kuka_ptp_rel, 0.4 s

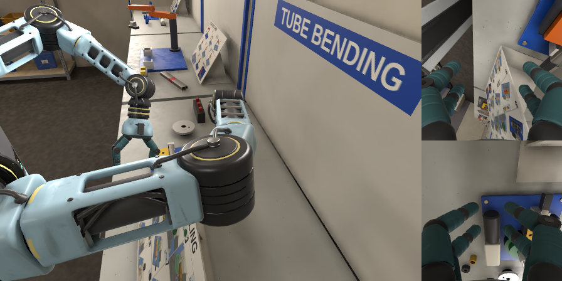R joints 96 32 -107 82 -82 77 79, 537 -162 163, 0 1 -100, -86 52 0, 32, tips 18 -24 131, 19 24 131, -19 24 131, -19 -24 131. L joints 106 27 -121 101 -42 60 34, 355 18 171, -43 -34 -84, 89 -34 -32, 81, tips 19 49 131, 19 -49 131, -19 -49 131, -19 48 131. Torso joints 740. Base. Camera 153 -525 685, 53 58 -62, 75 -67 2

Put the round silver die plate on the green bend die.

R: PTP_REL {A1 0.02, A2 0.23, A3 0.00, A4 0.19, A5 -0.02, A6 -0.05, A7 -0.04}
R: GRIP(32.1)
L: PTP_REL {A1 0.04, A2 -0.16, A3 0.03, A4 0.00, A5 0.00, A6 -0.05, A7 0.16}
L: GRIP(81.4)
SET_base({forward 47.9, left 57.0, turn_left -9.28})
